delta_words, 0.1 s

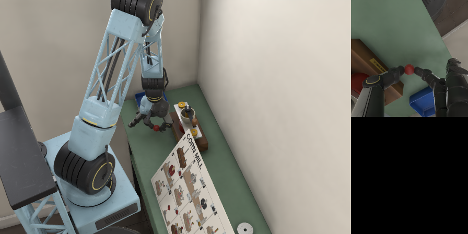R -87 1433 1145, 0 100 0, -93 0 37, 21, tips 0 -24 176, 30 103 173, 0 21 178, -30 95 176. Camera 1482, 0 77 64, 100 1 0

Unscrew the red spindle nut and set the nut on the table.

R down 24 cw 3 close 15t500509497i500505497m500484494r500500500
